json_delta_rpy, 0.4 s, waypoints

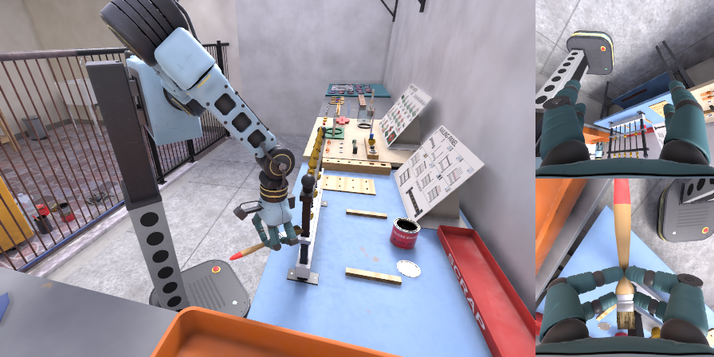R 123 -515 186, -5 -1 -100, 7 100 -1, 1, tips 19 -9 108, 19 8 108, -19 17 108, -19 -17 107. L 340 438 304, 1 -38 -93, 100 3 0, 112, tips 18 66 131, 19 -66 131, -19 -66 131, -19 66 131. Base. Camera -121 -921 618, 44 76 -47, 86 -52 -3

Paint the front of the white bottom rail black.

{"right": {"position": {"x": 9.6, "y": -16.7, "z": 93.1}, "rotation": {"roll": 1.1, "pitch": -0.2, "yaw": -0.3}, "grip": 0.00, "thumb": {"thumb_x": 0.0, "thumb_y": 8.9, "thumb_z": -6.7}, "index": {"index_x": 0.0, "index_y": -14.0, "index_z": -13.5}, "middle": {"middle_x": 0.0, "middle_y": -18.3, "middle_z": -14.7}, "ring": {"ring_x": 0.0, "ring_y": 16.5, "ring_z": -13.1}}, "left": {"position": {"x": 0.5, "y": 0.4, "z": -0.3}, "thumb": {"thumb_x": 0.0, "thumb_y": -0.1, "thumb_z": 0.0}, "index": {"index_x": 0.0, "index_y": 0.3, "index_z": -0.4}, "middle": {"middle_x": 0.0, "middle_y": 0.1, "middle_z": 0.1}, "ring": {"ring_x": 0.0, "ring_y": -0.1, "ring_z": 0.1}}, "base": {"forward": 0.0, "left": -0.1, "turn_left": 0.0}}
